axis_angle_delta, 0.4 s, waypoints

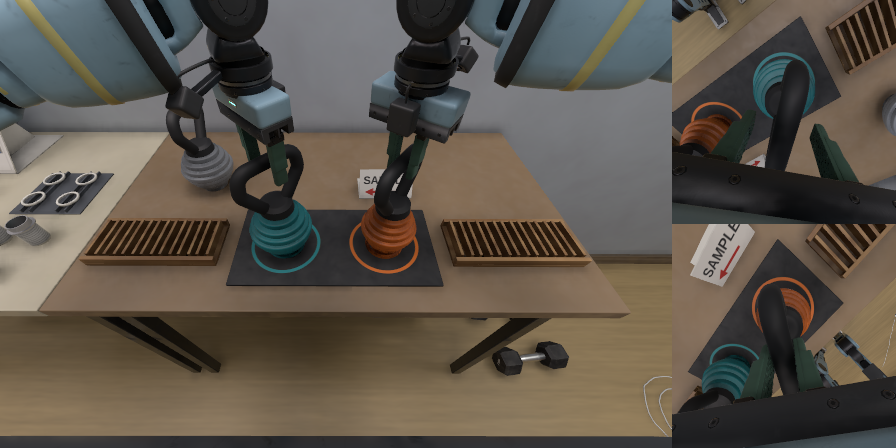R 546 -104 992, 1 -1 -100, -61 -79 1, 23. L 546 109 992, 0 0 -100, 72 69 0, 62. Base. Head 0 50. Camera 209 0 1252, 64 0 -77, 0 -100 0

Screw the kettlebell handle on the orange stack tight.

right position: -0.1 -0.1 -0.1; rotation: 0.00 -0.01 -1.00 52.1; gripper: 0.0
left position: 0.0 -0.1 1.6; rotation: 0.00 0.00 1.00 17.8
base: 0.0 0.0 0.0
